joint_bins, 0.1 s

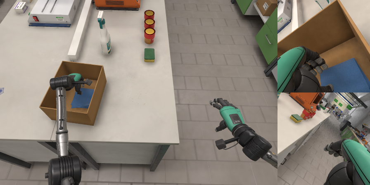R joints 19 68 -30 137 18 -57 59, 468 -197 152, 41 6 -91, 90 13 41, 96, tips 15 -12 123, 21 106 124, 4 106 125, -12 107 122, -28 104 102. L joints 48 31 -8 57 32 -67 -7, 644 437 66, -1 -1 -100, -100 -8 1, 33, tips 15 -23 124, 21 -71 126, 4 -71 125, -13 -71 122, -28 -74 109. Torso joints 324. Camera 142 138 832, 54 -1 -84, 2 -100 2

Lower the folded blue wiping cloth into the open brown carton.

128 128 128 128 128 128 128 255 128 128 128 128 128 128 128 128 128 128 128 128 128 128 128 124 128 128 136 118 124 147 90 128 128 128 128 128 128 128 128 128 128 128 128 128 128 128 128
